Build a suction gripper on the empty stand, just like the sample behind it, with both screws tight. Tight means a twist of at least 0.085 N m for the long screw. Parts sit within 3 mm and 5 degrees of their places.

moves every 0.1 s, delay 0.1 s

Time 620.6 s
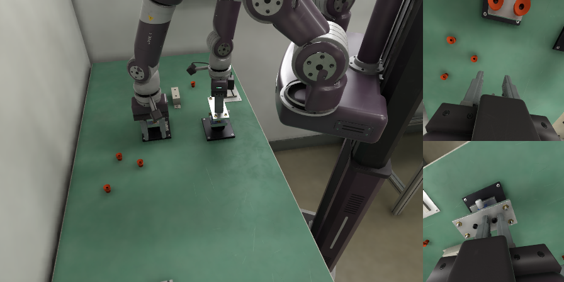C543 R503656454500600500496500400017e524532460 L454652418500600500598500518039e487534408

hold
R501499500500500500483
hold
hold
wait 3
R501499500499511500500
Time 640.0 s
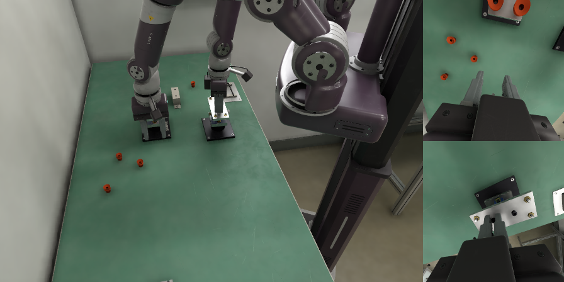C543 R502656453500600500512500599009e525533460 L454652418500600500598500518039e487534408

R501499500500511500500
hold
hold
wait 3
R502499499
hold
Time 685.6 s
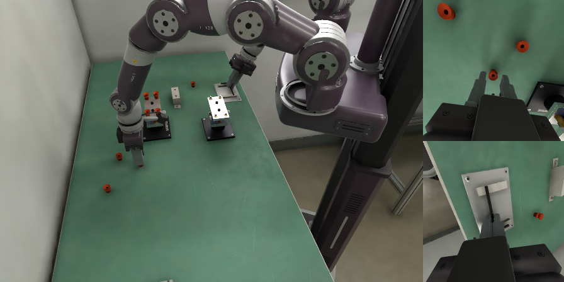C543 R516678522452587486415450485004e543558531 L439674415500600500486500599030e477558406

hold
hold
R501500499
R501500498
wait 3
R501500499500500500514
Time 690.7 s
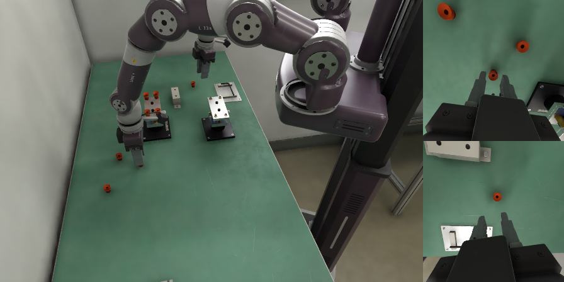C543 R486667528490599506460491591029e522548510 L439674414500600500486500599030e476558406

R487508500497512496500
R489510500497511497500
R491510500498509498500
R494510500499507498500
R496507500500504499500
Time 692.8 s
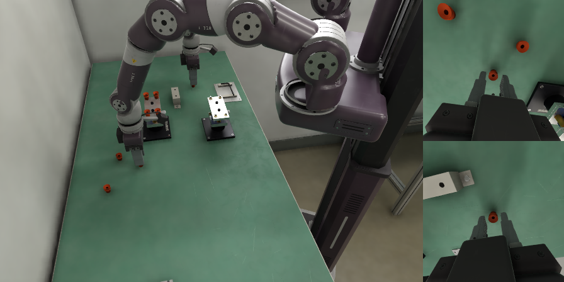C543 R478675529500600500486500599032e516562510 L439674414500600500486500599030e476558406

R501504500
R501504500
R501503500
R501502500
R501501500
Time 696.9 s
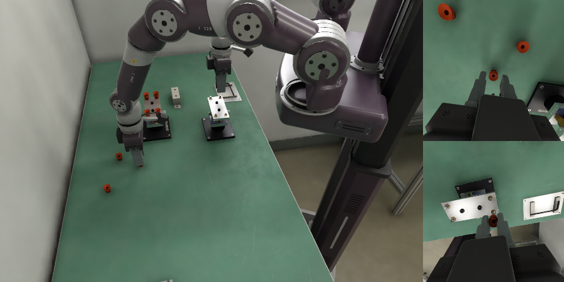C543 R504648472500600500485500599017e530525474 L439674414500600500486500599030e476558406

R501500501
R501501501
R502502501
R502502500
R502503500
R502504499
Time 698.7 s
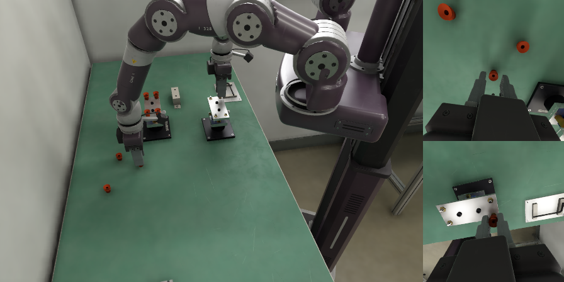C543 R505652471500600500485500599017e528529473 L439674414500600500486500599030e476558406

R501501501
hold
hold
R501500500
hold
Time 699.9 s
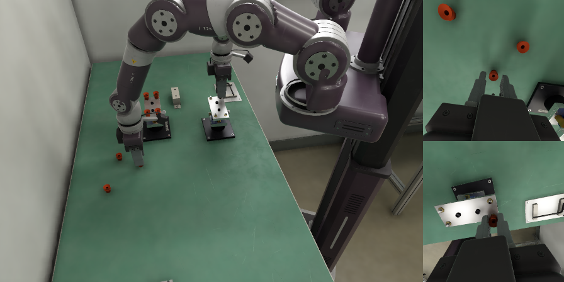C543 R505653472500600500485500599017e527529474 L439674414500600500486500599030e476558406

R501501500
R501501500
R501502500
hold
R501502500
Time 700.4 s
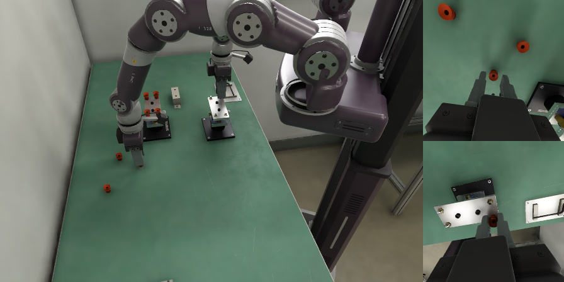C543 R505653472500600500485500599017e527530473 L439674414500600500486500599030e476558406

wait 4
R502503500
hold
R501504500
hold
hold
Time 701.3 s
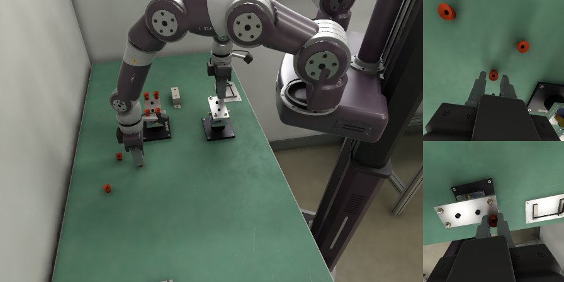C543 R505653472500600500485500599017e527530474 L439674414500600500486500599030e476558406

R502505500
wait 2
R501504500
hold
R502503500
hold
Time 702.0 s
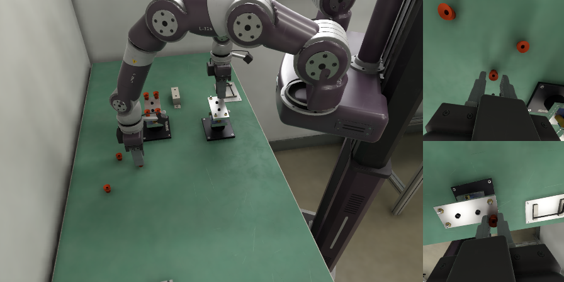C543 R505654472500600500485500599017e527530474 L439674414500600500486500599030e476558406

R501501500
R501500500
R501499500
hold
R501498500
R501497500
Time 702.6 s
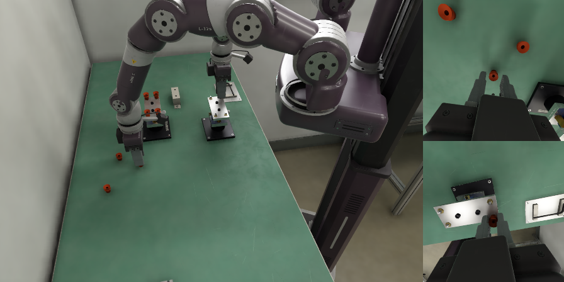C543 R505653472500600500485500599017e527530473 L439674414500600500486500599030e476558406

hold
R501497500
R501497500
hold
hold
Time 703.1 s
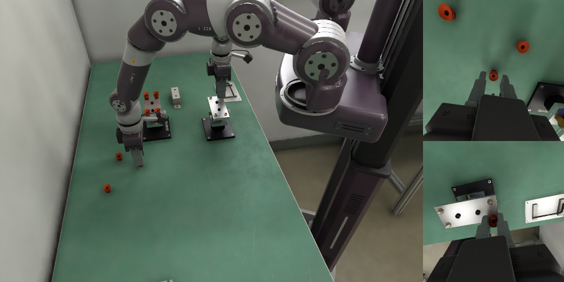C543 R505653472500600501485500599017e527530473 L439674414500600500486500599030e476558406

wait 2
R502499500
R502499500499499501500
R501500500
hold
R501500500500499500500
hold
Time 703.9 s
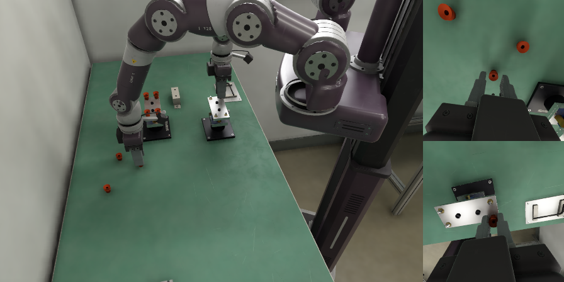C543 R505653472500600500484500599017e527530473 L439674414500600500486500599030e476558406

hold
hold
hold
R501500500500500499515
R501500500500500499510
hold
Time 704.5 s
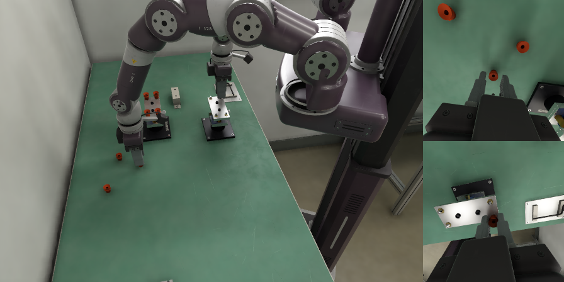C543 R505653472500600500483500599032e527530473 L439674414500600500486500599030e476558406

hold
hold
hold
R501491500 L501500500
R501483502 L501502500500500500503
R500479509500498500500 L501503500
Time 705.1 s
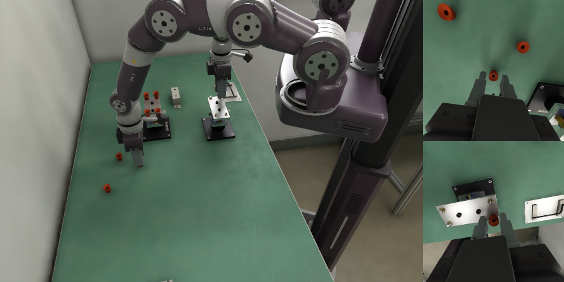C543 R504651472500600500483500599027e528529473 L439674414501600500486500599030e476558406

R498480519500496500500 L501503500500500500494
R496485532500494500500 L500504501
R493490542500492500500 L500504501500500501493
R492493549500492500500 L501505501
R493494550501492500500 L502505501
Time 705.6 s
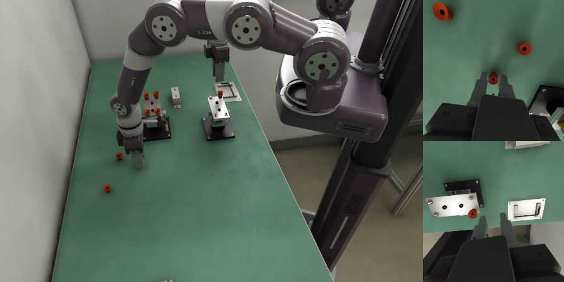C543 R502643487500600499473501596027e532523482 L439677414500600500486500599026e476560406

R494495546501492500500 L501503500
R494496541501492500500 L501502500
R495497535501493500500
R496497529501495500500
R497498523501496500500
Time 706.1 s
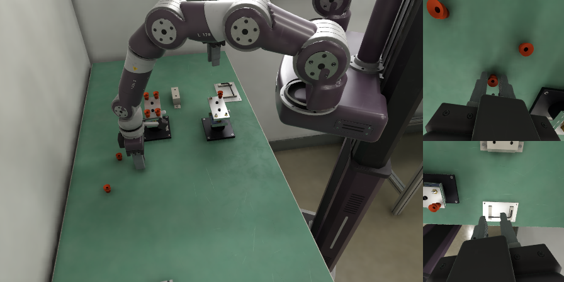C543 R499641508500600499461501592027e532524496 L439679415500600500486500599026e476562407

R497499517501497500500
R498499509
hold
R501499500
hold
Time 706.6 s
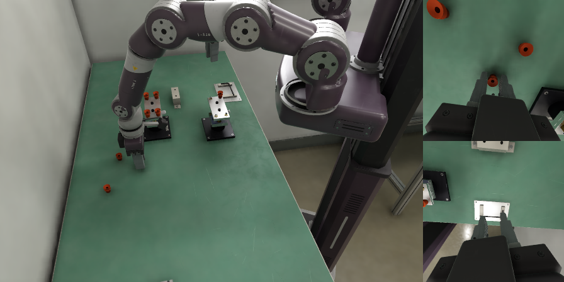C543 R498641514501600500458500591027e532525500 L439679415500600500486500599026e476562407

L501499500500500500491
hold
L501499500500500500492
hold
L501499499500500500492
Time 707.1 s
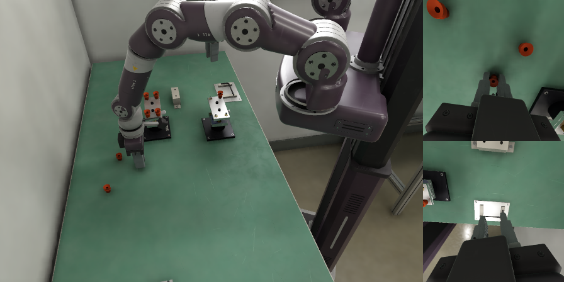C543 R498641514500600500458500591027e532525500 L439679415500600500486500599017e476562407

hold
L501499500
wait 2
L502491500
L503482500
L504473500
L505468500
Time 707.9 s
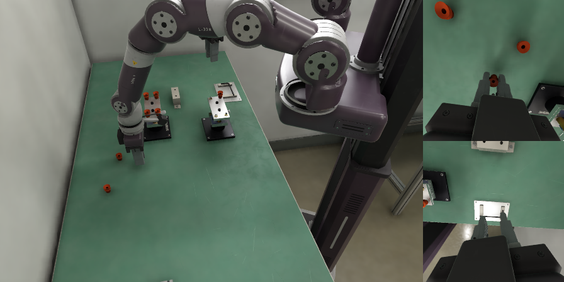C543 R498641514500600500458500591027e532525500 L440674415500600500486500599017e476559406

L511462504
L519460508
L527463512
L533468515
L536473519
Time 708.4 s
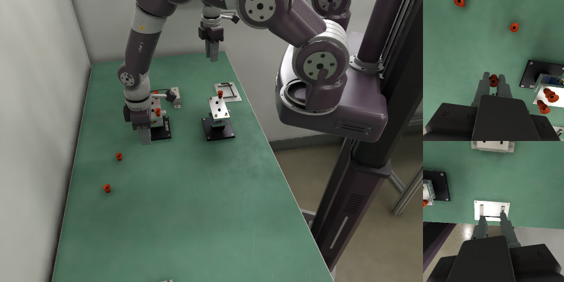C543 R498641514501600500458500591027e532525500 L449655418499600500486500599017e483540408

L537476522
L536481526499499499500
L534486530
L532491533498500499500
L530494535498500499500
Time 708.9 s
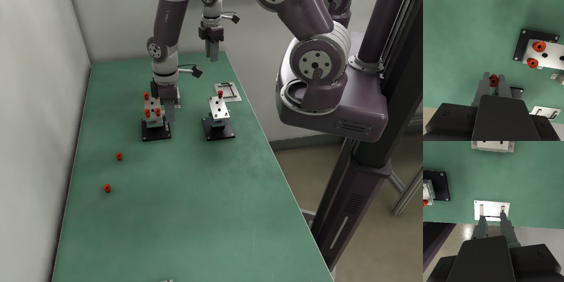C543 R498641514501600500458500591027e532525500 L467645432499600498485502599017e495526417

L530495537498499499500
L531496537
L531496538499500499500
L530496538499500499500
L528498537499499499500
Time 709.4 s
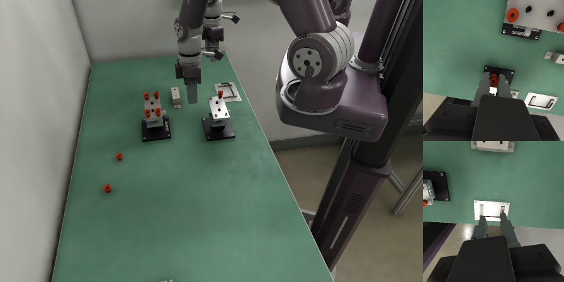C543 R498641515500600500458500591027e532525500 L483643451500600494484506599017e506524430

L525500535499499499500
L522502530
L519504525
L514507520
L510509514
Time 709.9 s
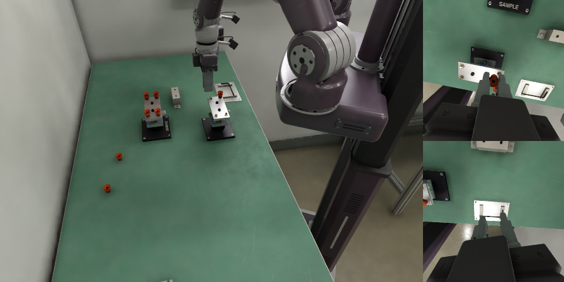C543 R498641515500600500458500591027e532525500 L494644467501600492484508598017e515527441

L505509507
L502507502
hold
hold
hold
hold
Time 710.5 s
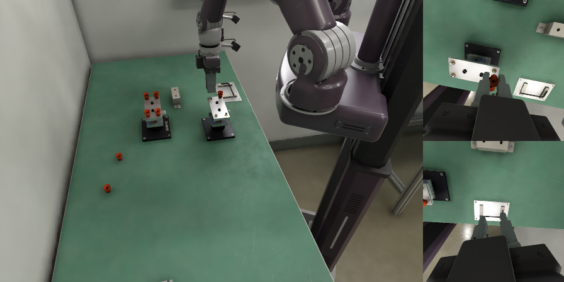C543 R498641515500600500458500591027e532525500 L496647470501600493484507598017e516530444

R501499499 L501501498
L500503498
L500504498
L500504498
L501504498
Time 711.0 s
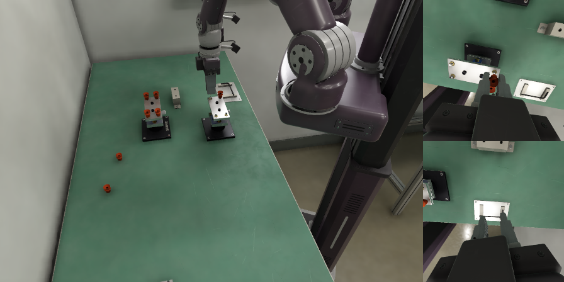C543 R498641515500600500458500591027e532525500 L496649470501600493484507598017e515531445

L501504498
L501504498
L500503498
L500502499
L501501499
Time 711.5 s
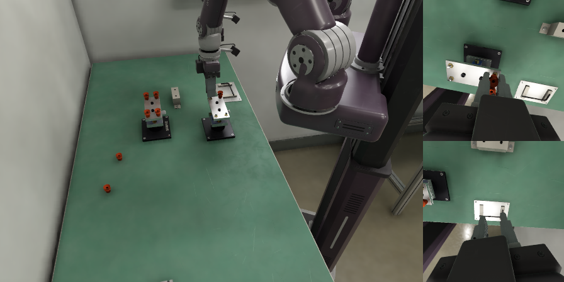C543 R498641515500600500458500591027e532525500 L496651470501600493484507598017e515533445

hold
L501500499
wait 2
L501499500
hold
L501500500
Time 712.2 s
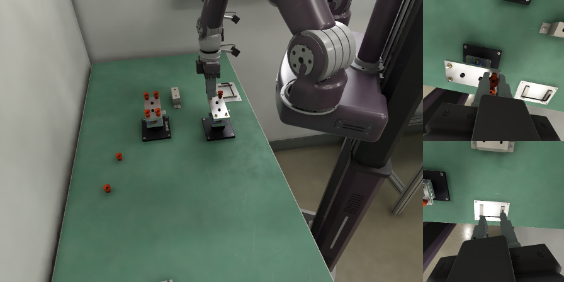C543 R498641515500600500458500591027e532525500 L496652470501600493484507598017e515533446

hold
L501500499
L500501499
hold
L501501499
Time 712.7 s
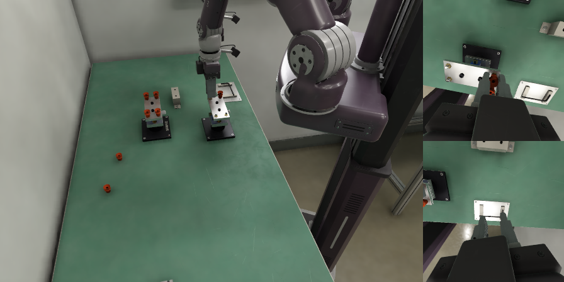C543 R498641515500600500458500591027e532525500 L496652470501600493484507598017e514534446

hold
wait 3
L501500499
hold
L501501500
L500501500
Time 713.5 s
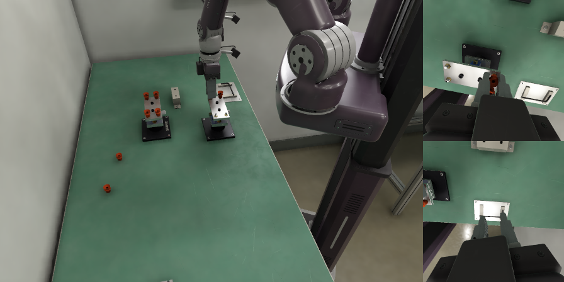C543 R498641515500600500458500591027e532525500 L496653470501600493484507598017e514534446

L500502499
hold
L501502498
L501502499
L501503499
hold
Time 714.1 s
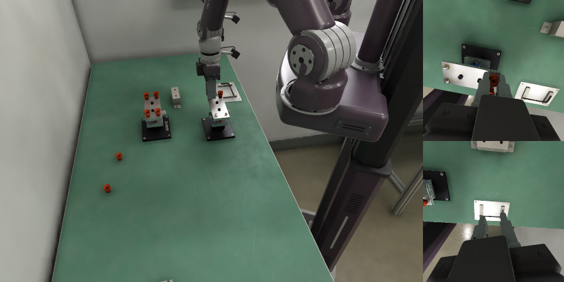C543 R498641515500600500458500591027e532525500 L496654470501600493484507598017e514535447

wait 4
L501502499
L501501499
L501500499
L501499499
L501498499
hold
L501497499
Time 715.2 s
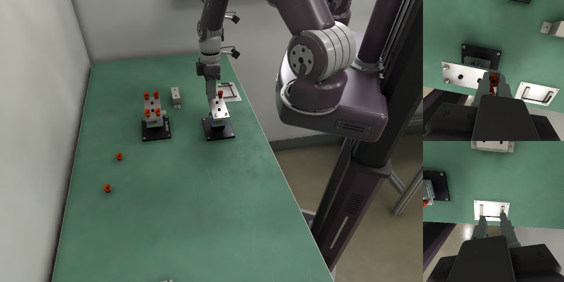C543 R498641515500600500458500591027e532525500 L496654470501600493484507598017e514535446

L501496499
hold
hold
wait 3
L500499499
hold
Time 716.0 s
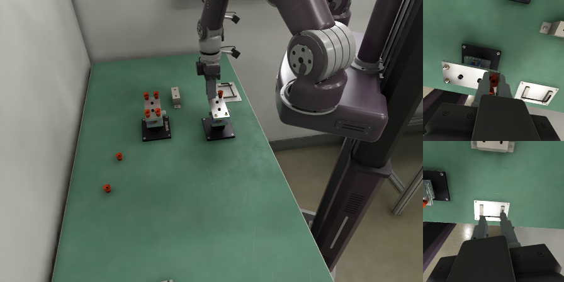C543 R498641515500600500458500591027e532525500 L496653470501600493484507598017e514534446

hold
L500499498
hold
hold
hold
L500499499500501500515
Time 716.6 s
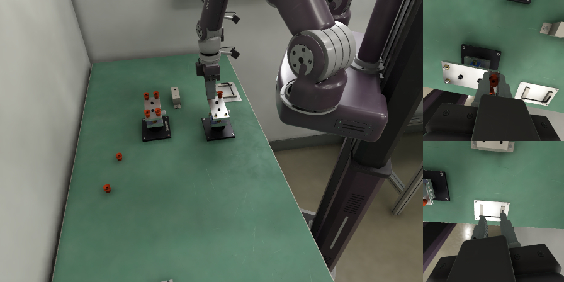C543 R498641515500600500458500591027e532525500 L496653470501600493483507598017e514535446

L500499498500501500509
L501499498499500500500
hold
hold
hold
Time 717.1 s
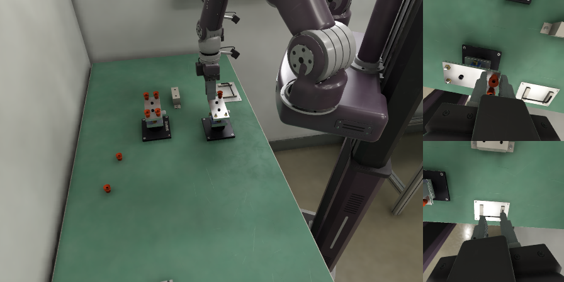C543 R498641515500600500458500591027e532525500 L496653470501600493484507598026e514535446

L500491499
L499483498
L496478493
L492478486501500500504
L483485475
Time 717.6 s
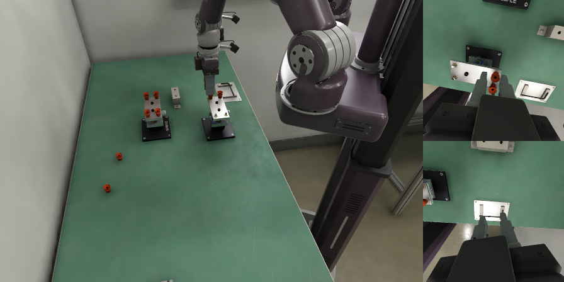C543 R498641515500600500458500591027e532525500 L494646468501600493484507598026e515530444

L476494465501500500500
L472499459501500500500
L471500459502500501500
L472500459
L471500459501500500500
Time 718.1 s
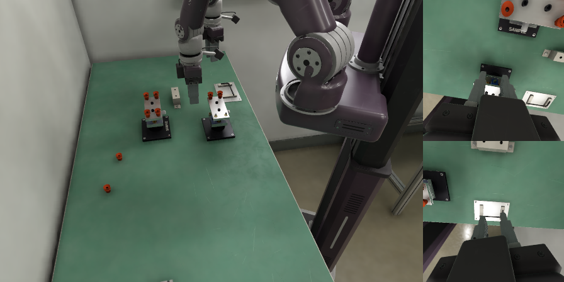C543 R498641515500600500458500591027e532525500 L480644450501600497484503599030e506525431

L471500459501500500503
L470500459501500501500
L469501461501500501496
L467504464501500501500
L463510473
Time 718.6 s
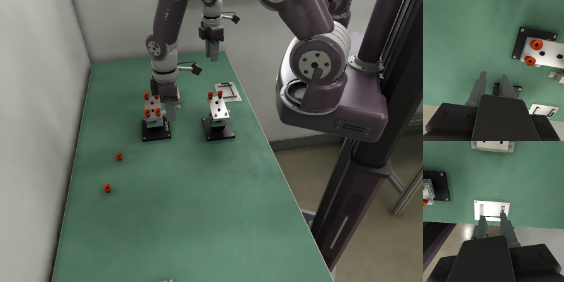C543 R498641514500600500458500591027e532525500 L464644430501600500484500599029e496526417

L458515483
L454519491
L454520494
L456521495
L458522495
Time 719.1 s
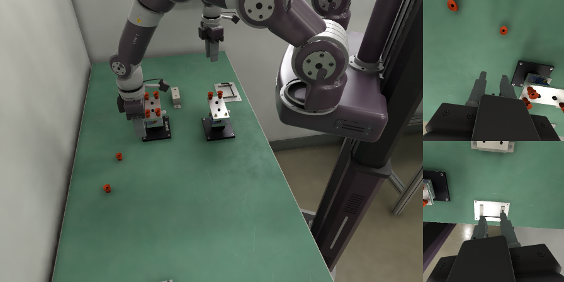C543 R498641514500600500458500591027e532525500 L440653423501600500484500599029e484540411

L462523496
L466524498
L475526499
L485527499
L492523500
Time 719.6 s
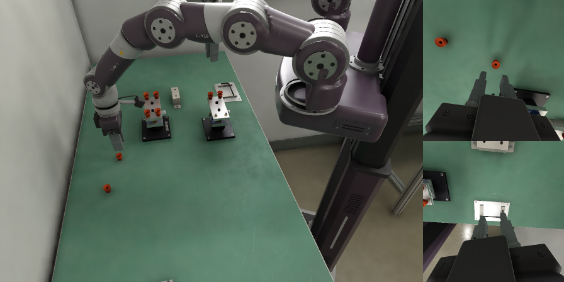C543 R498641514500600500458500591027e532525500 L423666421501600500484501599029e475563409

L496518501
L498511501
L500506500
hold
L501500500
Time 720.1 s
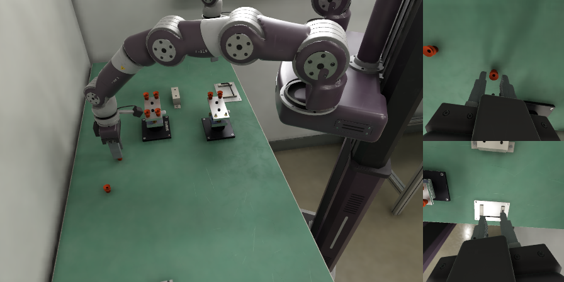C543 R498641514500600500458500591027e532524500 L421674422501600500484501599029e474573409

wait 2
L501500500
L501502500500500500503
L501503500
L501504500
L501505500500500500495
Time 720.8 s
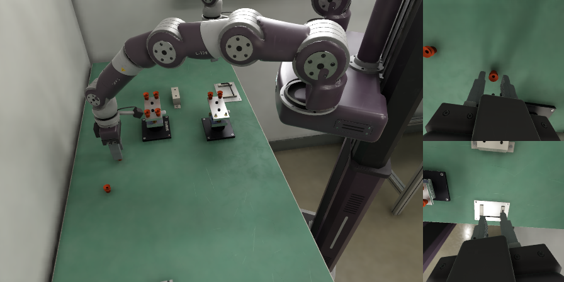C543 R498641514500600500458500591027e532525500 L421675422501600500484501599032e475575409

L501506499500500500494
L501505499
L501504500
L501503500
L501502500
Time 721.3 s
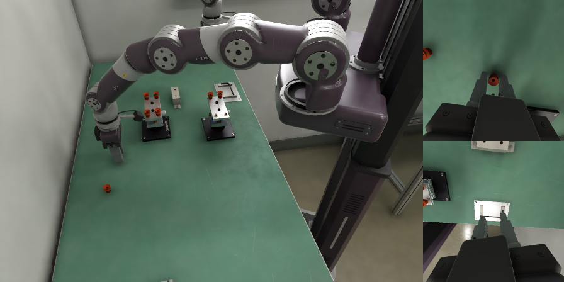C543 R498641514500600500458500591027e532525500 L421678422501600500484501599026e475579409

hold
hold
hold
L502499500501500501497
hold
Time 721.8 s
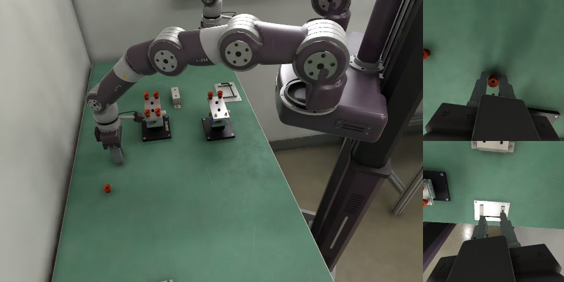C543 R498641514500600500458500591027e532525500 L421679422501600500484500599024e475580409

L501499500500500500491
hold
L501499500500500500492
hold
L501499500500500500492
hold
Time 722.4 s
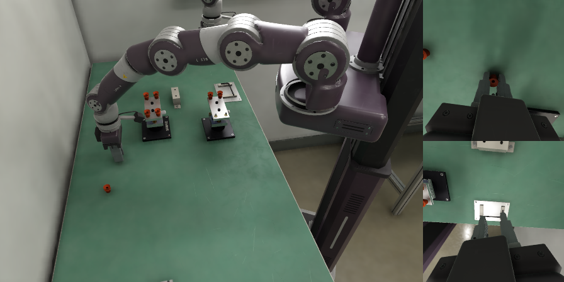C543 R498641514500600500458500591027e532525500 L421679422500600500484500599017e475579409

hold
L502491499
L503482499
L504473500
L507468501
